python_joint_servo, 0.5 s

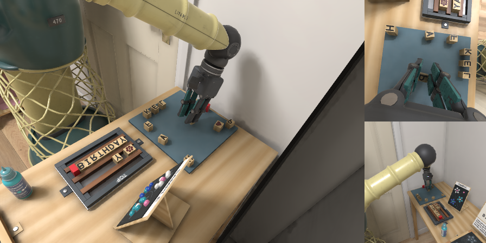R joints 114 5 53 84 -63 -81 -10, 756 56 64, -10 -33 -94, -96 27 0, 23. Torso joints 555. Camera 1003 -379 536, -37 60 -71, 79 61 10
arm.servo_j([1.989, 0.091, 0.930, 1.473, -1.093, -1.418, -0.169])
arm.gripper.move(0.023)
torso.move(0.555)

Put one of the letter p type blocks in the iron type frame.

arm.servo_j([2.043, 0.228, 0.928, 1.588, -1.095, -1.444, -0.262])
arm.gripper.move(0.014)
